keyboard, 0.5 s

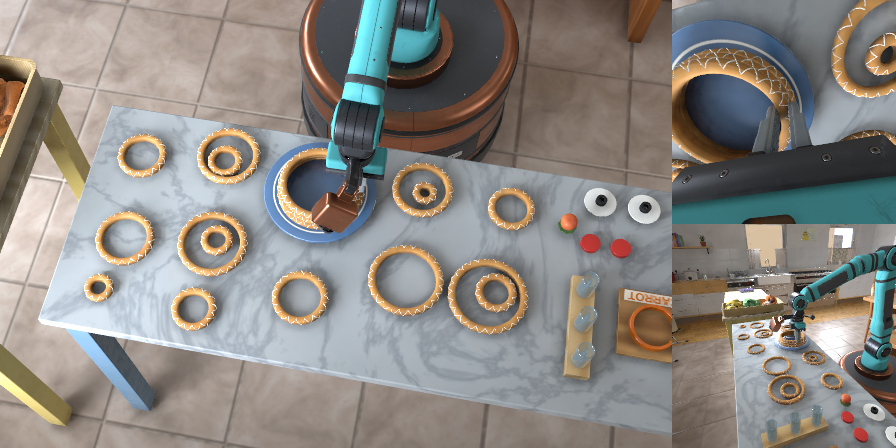R 31 1565 838, 0 100 0, 99 0 -16, 13. Camera 1620, -1 90 43, 100 1 0

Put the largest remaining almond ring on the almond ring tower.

> r9 s1 z16
